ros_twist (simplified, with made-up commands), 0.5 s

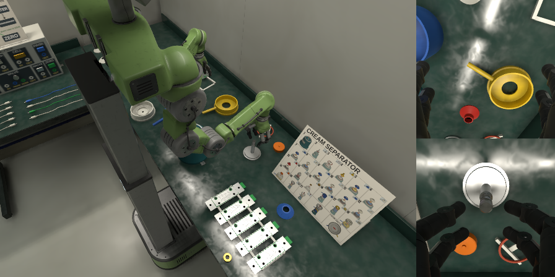R 481 -165 889, -1 0 -100, -1 100 0, 44, tips 18 -31 147, 18 30 147, -18 30 147, -18 -30 147. L 438 291 984, 0 0 -100, 94 34 0, 126, tips 18 74 147, 18 -74 147, -18 -74 147, -18 74 147. Base. Camera -177 -747 1919, 34 54 -77, 83 -56 -2

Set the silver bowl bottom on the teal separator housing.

right_twist: {linear: {x: 0.000, y: 0.000, z: -0.077}, angular: {x: 0.00, y: 0.00, z: 0.00}}
right_gripper: {position: 0.045}
right_thumb: {thumb_x: 0.000, thumb_y: 0.000, thumb_z: 0.000}
right_index: {index_x: 0.000, index_y: 0.000, index_z: 0.000}
right_middle: {middle_x: 0.000, middle_y: 0.000, middle_z: 0.000}
right_ring: {ring_x: 0.000, ring_y: 0.000, ring_z: 0.000}
left_twist: {linear: {x: 0.000, y: 0.000, z: 0.000}, angular: {x: 0.00, y: 0.00, z: 0.00}}
left_gripper: {position: 0.126}
left_thumb: {thumb_x: 0.000, thumb_y: 0.000, thumb_z: 0.000}
left_index: {index_x: 0.000, index_y: 0.000, index_z: 0.000}
left_middle: {middle_x: 0.000, middle_y: 0.000, middle_z: 0.000}
left_ring: {ring_x: 0.000, ring_y: 0.000, ring_z: 0.000}
cmd_vel: {linear: {x: 0.000, y: 0.000}, angular: {z: 0.000}}
